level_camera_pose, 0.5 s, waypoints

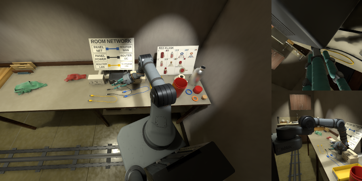R -213 838 603, -86 51 -11, 50 86 7, 33. Base. Camera 897, 0 84 55, 100 0 0
R447710401414551489550586507033 B500500500

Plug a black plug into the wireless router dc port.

R432717399415551488550586507029
